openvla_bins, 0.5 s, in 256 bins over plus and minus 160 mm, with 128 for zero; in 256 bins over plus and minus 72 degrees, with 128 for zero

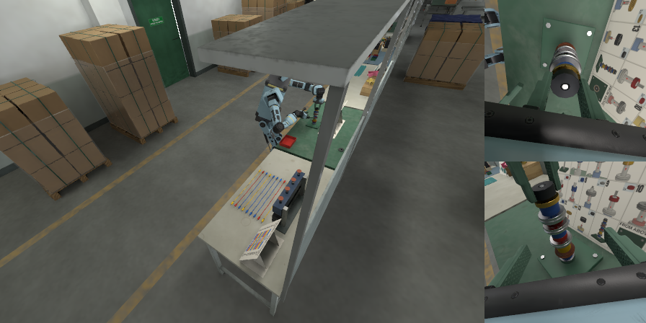R 782 -535 2321, 91 -5 41, 35 63 -69, 110. L 859 -611 2321, 7 72 69, 78 39 -49, 38. Base. Camera 2272, -7 -72 -69

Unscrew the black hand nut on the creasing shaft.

128 128 128 128 128 128 255 128 127 127 126 110 111 78 128 128 128
